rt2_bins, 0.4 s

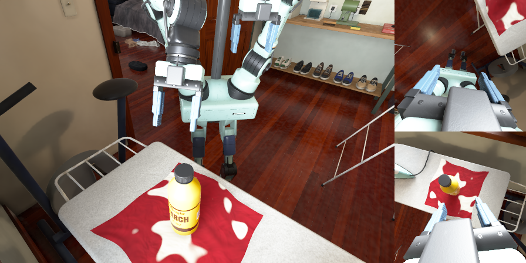R 529 -234 1130, 45 -16 -88, -31 -95 1, 70. L 297 1 1217, 0 0 -100, 0 -100 0, 94. Camera 900 -243 1400, -77 12 -62, 13 99 3

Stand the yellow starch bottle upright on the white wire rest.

0 160 140 119 126 121 123 65 128 128 128 128 128 128 0
